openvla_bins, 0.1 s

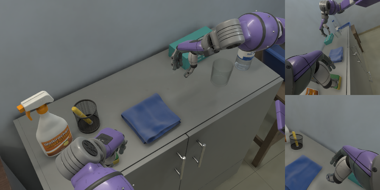R 131 -85 998, -18 72 67, -68 -58 45, 32, tips 15 23 124, 21 70 125, 4 70 125, -12 70 122. L -77 171 812, -1 58 82, -40 74 -53, 31, tips 15 -24 124, 24 -70 125, 6 -70 125, -10 -40 66. Camera 889, -2 -65 -76

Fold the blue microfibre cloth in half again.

130 122 130 125 125 125 85 128 128 128 128 128 128 128 128 128 128 128 128 128 128 128 128 128 128 85 128 128 128 128 128 128 128 128 128 128 128 128
